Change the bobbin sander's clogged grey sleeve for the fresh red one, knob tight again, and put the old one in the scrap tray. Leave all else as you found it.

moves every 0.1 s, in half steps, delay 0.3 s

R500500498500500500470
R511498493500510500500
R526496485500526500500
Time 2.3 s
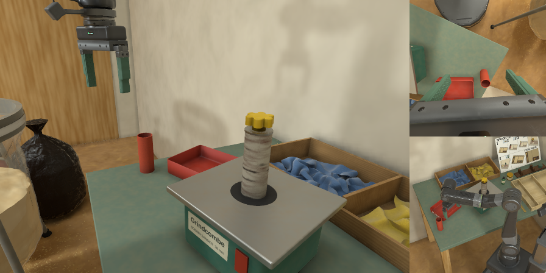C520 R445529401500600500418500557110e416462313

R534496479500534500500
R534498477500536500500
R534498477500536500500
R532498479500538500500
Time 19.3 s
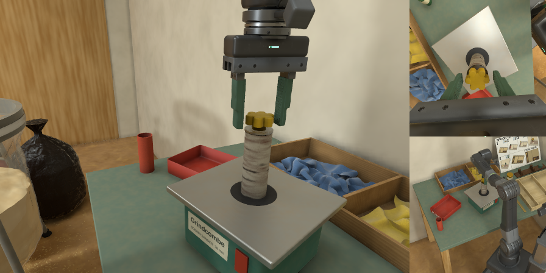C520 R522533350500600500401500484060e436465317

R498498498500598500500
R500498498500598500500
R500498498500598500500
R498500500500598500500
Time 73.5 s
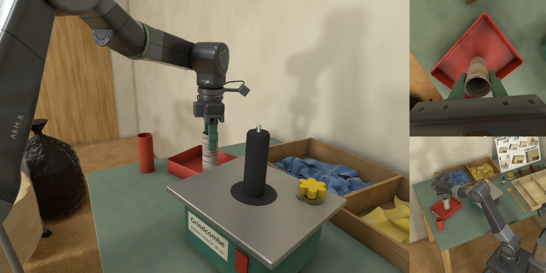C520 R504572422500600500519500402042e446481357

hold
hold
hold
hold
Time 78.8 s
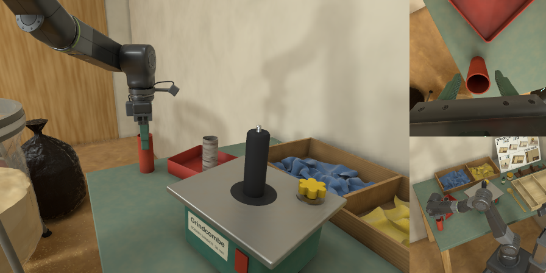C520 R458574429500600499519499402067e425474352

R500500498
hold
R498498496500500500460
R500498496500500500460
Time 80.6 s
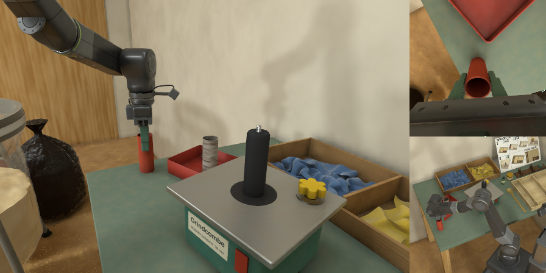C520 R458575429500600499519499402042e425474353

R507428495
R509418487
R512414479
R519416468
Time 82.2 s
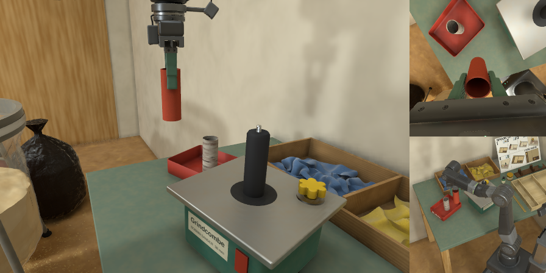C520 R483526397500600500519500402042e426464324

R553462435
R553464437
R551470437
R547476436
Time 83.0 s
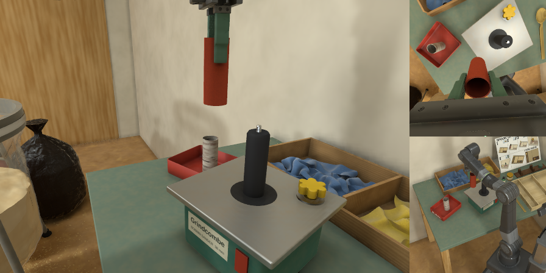C520 R507510368500600500519500402042e430464318

R532500463
R527500469
R523502472
R516508480
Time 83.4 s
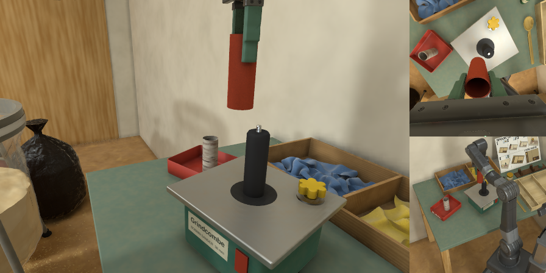C520 R516509357499600500519500402042e434465318

R509514487
R503516494
R500512498
hold
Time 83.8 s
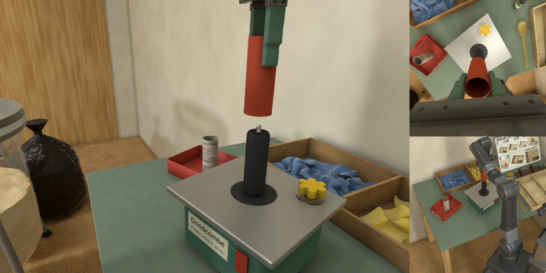C520 R522510351500600500519500402042e437465317

hold
hold
hold
hold
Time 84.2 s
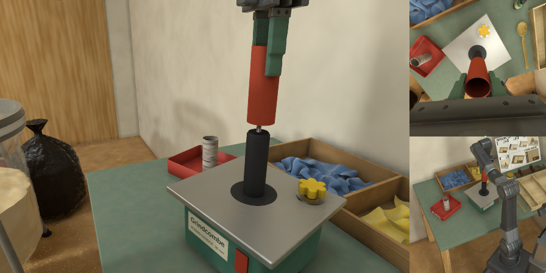C520 R522513350500600499519499402042e437465317

R496500502
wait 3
R496502500
R496506502
R496510502
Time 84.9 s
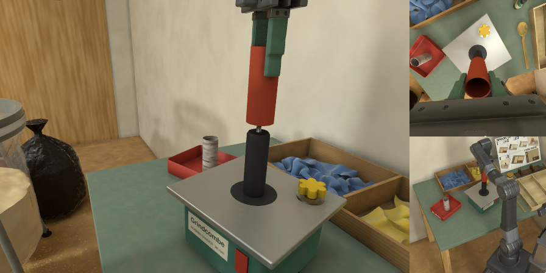C520 R522513350500600499519499402042e437465317

R496512500
R496510498
R498508500
R498506500
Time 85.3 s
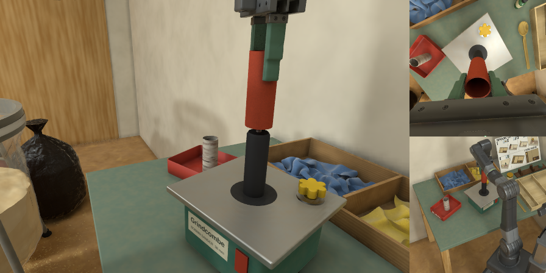C520 R522515351500600499519499402042e436465317

R498506502
R498504500
R500504500
R498506498
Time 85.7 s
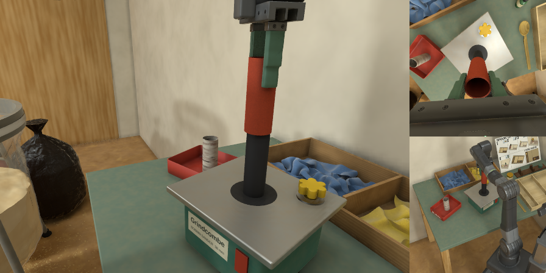C520 R522517351500600499519499402042e436465317

R498508498
R496506500
R496504500
hold
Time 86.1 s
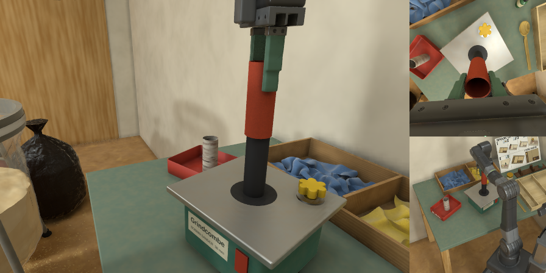C520 R522519351500600499519499402042e436465317

hold
hold
R498506500
R498512500
R498516500
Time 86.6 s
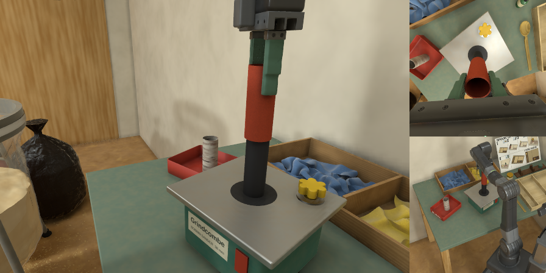C520 R522520351500600499519499402042e436465317

R498518500502500500500
R498522500
R496526500
R496528500
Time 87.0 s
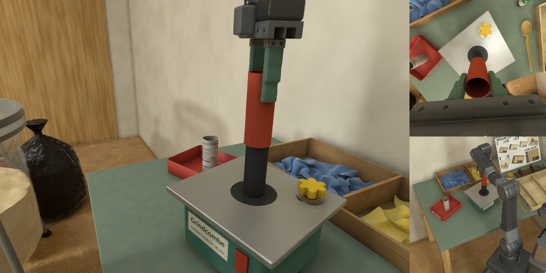C520 R522523351500600499519499402042e436465317

R496528500
R496528502
R496530504
R496530502
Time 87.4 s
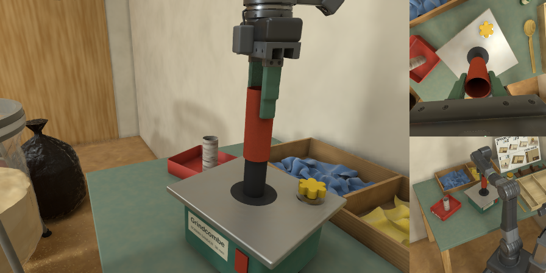C520 R522529350500600500519500402042e436465317

R496528502
R496528500
R496526502
R498524502
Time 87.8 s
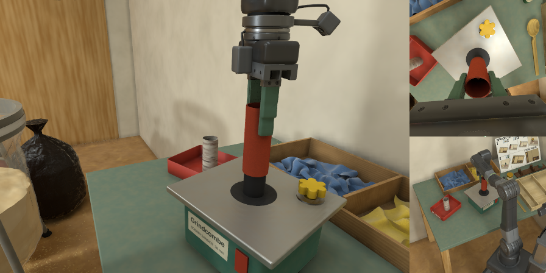C520 R522535351500600500519500402042e436465317

R498522502
R498518502
R498514502
R498510502
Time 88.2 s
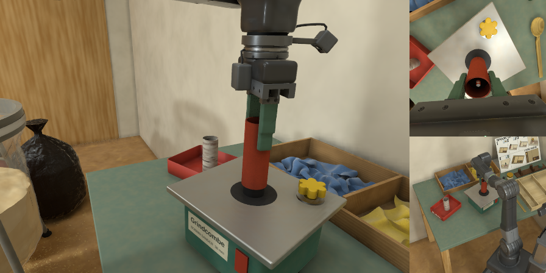C520 R522541351500600500519500402042e437465318

R498508502
R498506502
R498504502
R498502502
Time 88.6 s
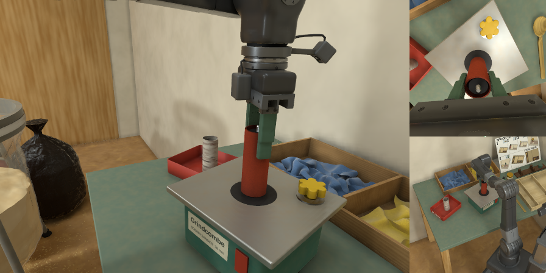C520 R522544351500600500519500402042e438465318

R498504500
hold
hold
R498502502500500500523
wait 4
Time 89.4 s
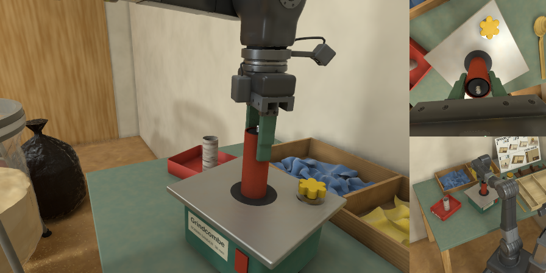C520 R522545351500600500519500402042e438465318

hold
R498488498
R498476498
R498464498
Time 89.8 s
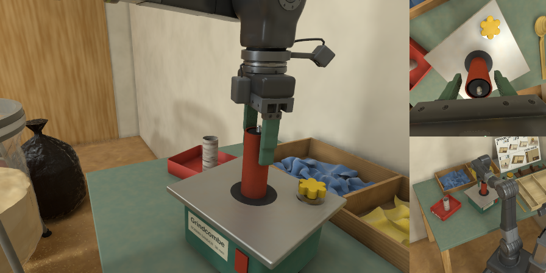C520 R522545351500600500519500402065e438465318

R500454498
R504442500
R510438501
R533456495
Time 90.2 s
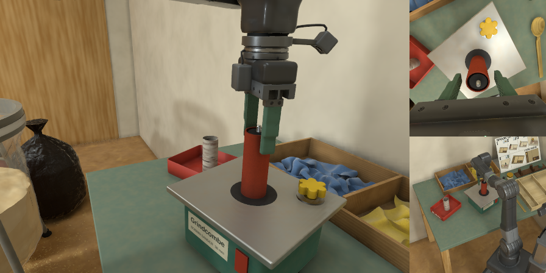C520 R522540351500600500519500402065e437465318

R555480492
R567494489
R568502487
R560520486
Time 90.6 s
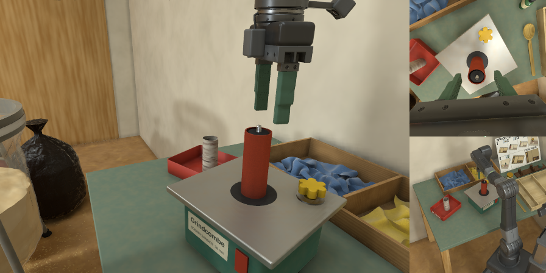C520 R527529350500600500519500402065e439466318

R549538491
R531554495
R512564499
R500562500
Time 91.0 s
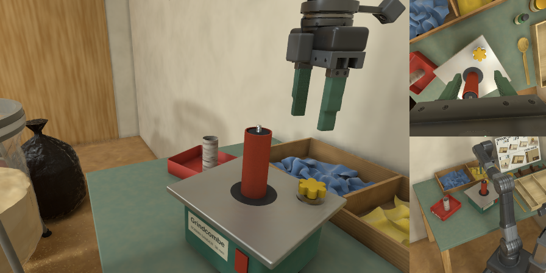C520 R542532347499600500519500402065e452470322

R496558500
R496552500
R498548500
R498542500
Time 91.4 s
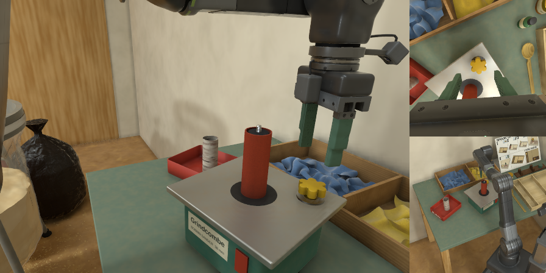C520 R545545347499600500519500402065e457472323

R498536500
R500528500
R500522498
R498514498
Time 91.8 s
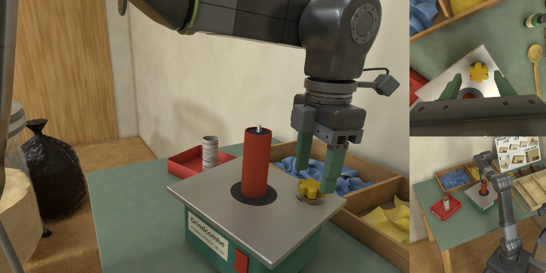C520 R545556347500600500519500402065e458473324

R496508498
hold
hold
hold
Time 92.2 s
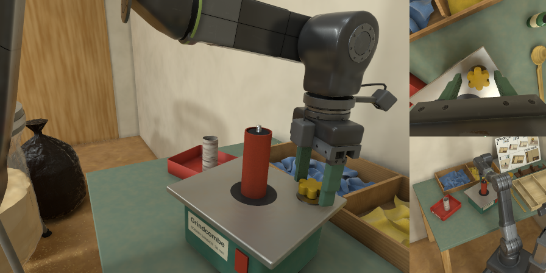C520 R546561347500600500519500402065e460474325

R496498498500500500492
R496498498500500500460
R496498500500500498460
R496498500500500498460
R496498500500500500500
R498498500500500500460
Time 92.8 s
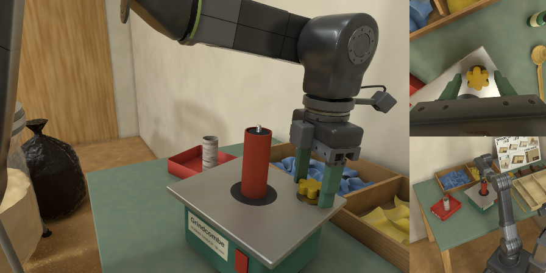C520 R545561347500600500519500402065e460474325

R498498500500500500490
R498498500500500500490
R498498500500500500490
hold
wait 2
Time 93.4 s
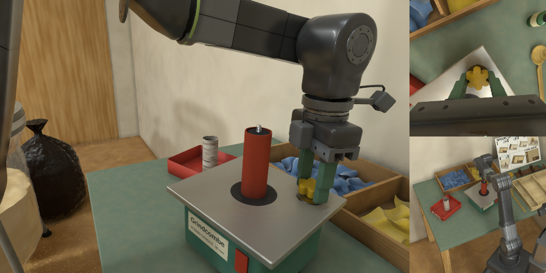C520 R545561347500600500519500402041e460474325

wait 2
R498488498
R498478498
R496464498
R496454500
R498444502
R500438504
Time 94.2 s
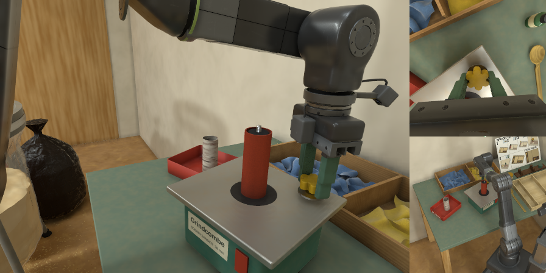C520 R545558346500600500519500402041e459474324

R498430504
R494426501
R490426499
R484430500
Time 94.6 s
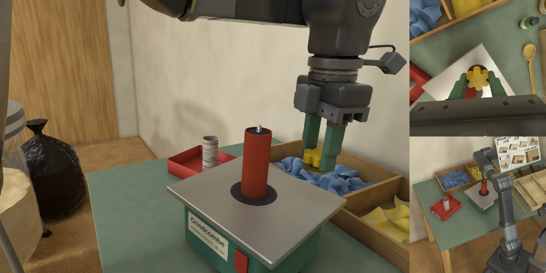C520 R545546347500600500519500402041e457473324

R467442505
R451456509
R441472510
R439488506
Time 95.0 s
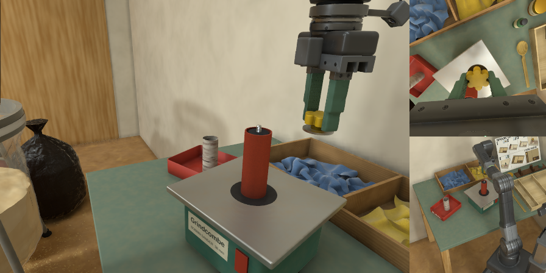C520 R543530347500600500519500402041e454471323

R445494504
R455498506
R461502506
R467506507
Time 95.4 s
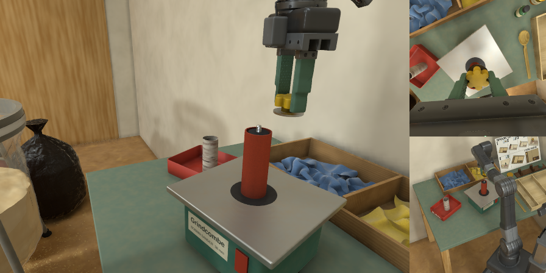C520 R531525349500600500519500402041e444467320

R478510504
R486514501
R494514499
R496508500
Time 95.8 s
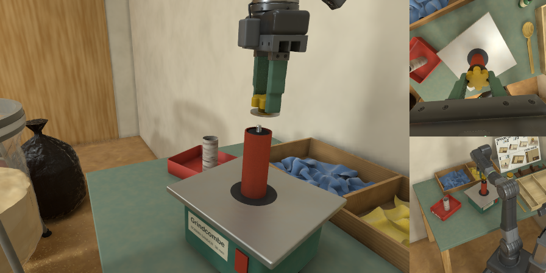C520 R523526351500600500519500402041e437465317

R496504500
hold
hold
hold
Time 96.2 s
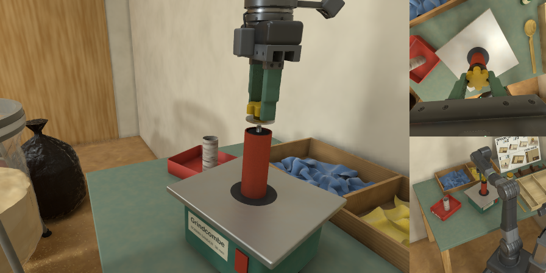C520 R522529351500600500519500402041e436465317

R498500498
R498502496
R498504498
R498504500
R498504500
R498504498
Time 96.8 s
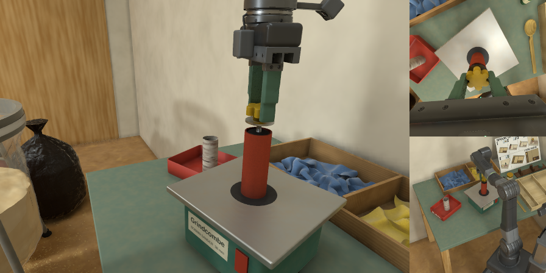C520 R522530350500600500519500402041e436465317

R498504498
R498502500
R498504500
R498504498
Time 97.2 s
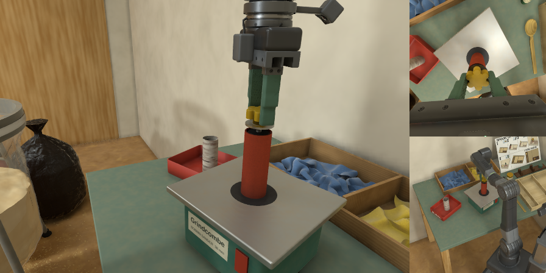C520 R522531350500600500519500402041e436465317

R498502498
R500500498
hold
hold
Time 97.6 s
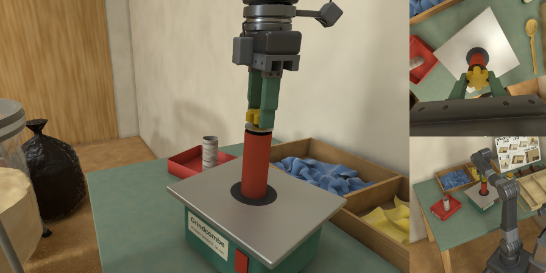C520 R522532350500600500519500402041e436465317

R500502498500516500500
R498502500500534500500
R498502500500558500500
R498502500500578500500
R498502500500584500500
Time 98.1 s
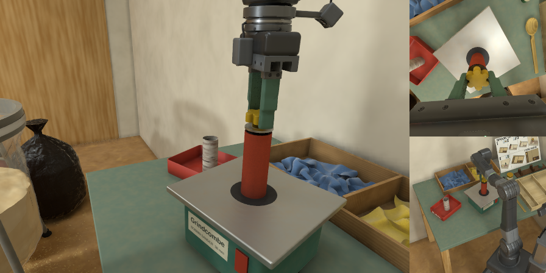C520 R522532350500600500514500401041e436465317

R498502498500586500500
R498502498500588500500
R498502498500588500500
R498502498500586500500
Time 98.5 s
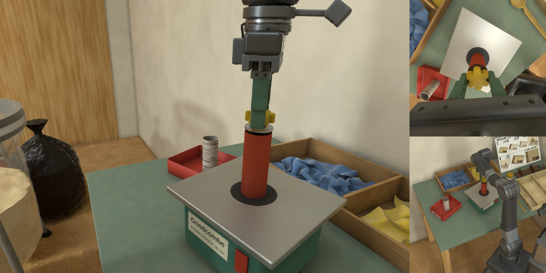C520 R522532350500600500463500407041e436465317

R498502500500586500500
R498502500500588500500
R498502498500588500500
R498502498500586500500
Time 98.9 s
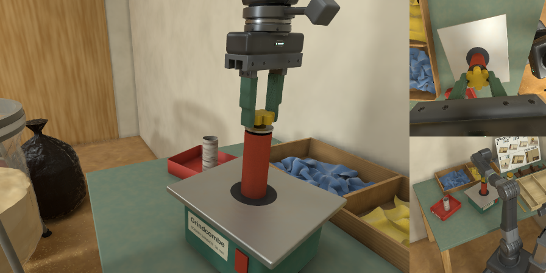C520 R522532350500600500414500450041e436465317

R498502498500586500500
R498502498500588500500
R498502500500588500500
R498502500500586500500
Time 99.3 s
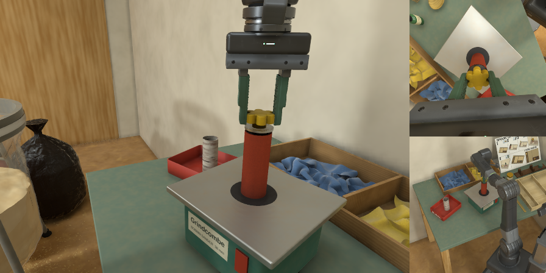C520 R522532350500600500401500513041e436465317

R498502500500586500500
R498504500500588500500
R498504500500588500500
R498504500500586500500
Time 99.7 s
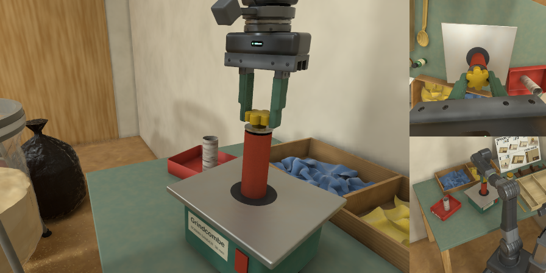C520 R522532350500600500430500571041e436465317

R498502500500586500500
R498502500500588500500
R498502500500588500500
R496502500500586500500
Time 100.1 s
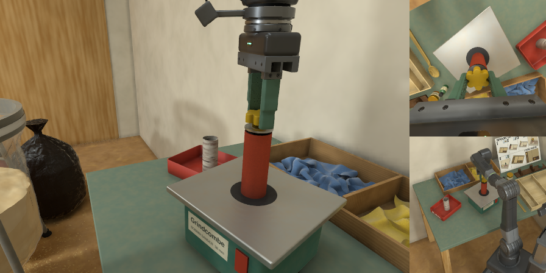C520 R522532350500600500489500599041e436465317

R496502500500586500500
R496502500500588500500
R496502500500588500500
R496504500500586500500
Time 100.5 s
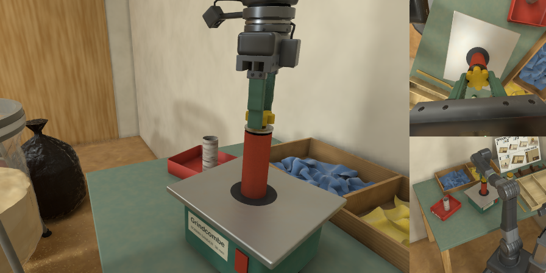C520 R522532350500600500552500585041e436465317

R498504500500586500500
R498504500500588500500
R498502500500584500500
R498502500500566500500
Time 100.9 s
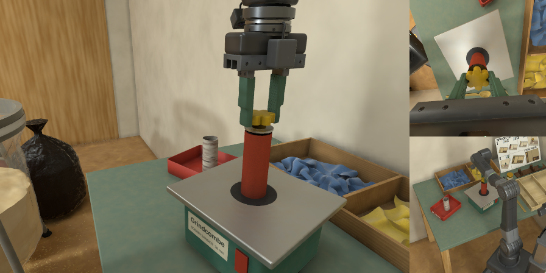C520 R522532350500600500593500535041e436465317

R498502500500544500500
R498502500500522500500
R498502500500508500500
hold
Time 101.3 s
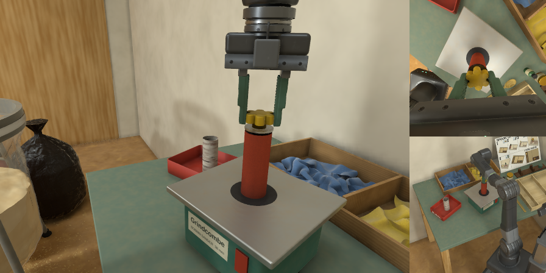C520 R522532350500600500597500477041e436465317

hold
R498502500500500500519
R498500500
hold
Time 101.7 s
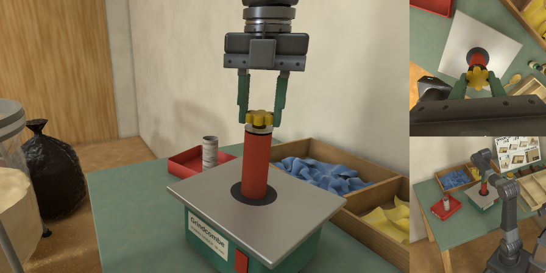C520 R522532350500600500595500467041e436465317

hold
hold
R498498500
hold
hold
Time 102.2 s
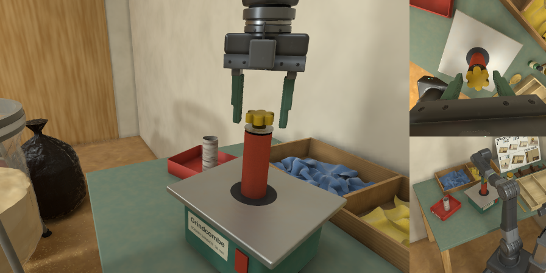C520 R522532350500600500595500467060e436465317

R498500500500484500500
R498500500500464500500
R498500500500438500500
R498500500500414500500
R498498500500404500500
R498498500500402500500
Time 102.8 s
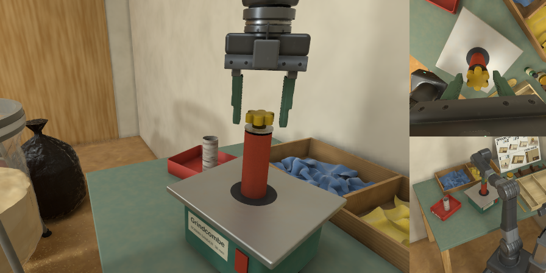C520 R522532350500600500599500487060e436465317

R498498500500402500500
R498498500500400500500
R498500500500400500500
R498500500500402500500
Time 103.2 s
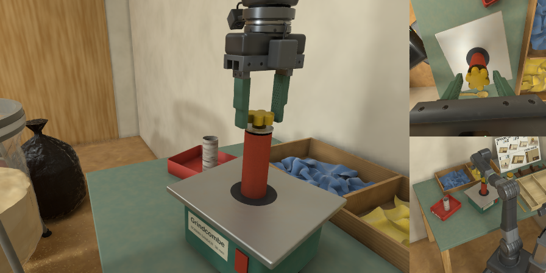C520 R522532350500600500583500556060e436465317

R498498500500402500500
R498498500500402500500
R500498500500402500500
R500500500500400500500
